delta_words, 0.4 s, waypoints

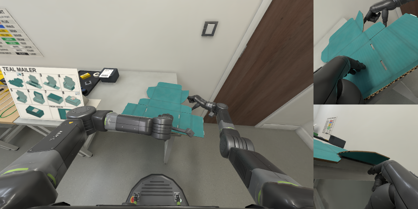R 226 584 532, -67 68 29, -43 -68 60, 71, tips 15 -12 123, 15 105 124, 6 43 74, -10 40 66, -21 39 60. L 59 519 285, 1 100 2, -24 2 -97, 96, tips 15 14 122, 21 -104 125, 4 -107 124, -12 -106 121, -28 -103 103. Base. Camera 1384, 0 74 67, 100 0 0

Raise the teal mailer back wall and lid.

R left 24 up 7 away 6 tipaway 1 close 1t500500500i500499500m500500501r500500499l500500500 L down 7 tipnear 1t501496501i500498500m501502502r500501501l500499500 B500500500
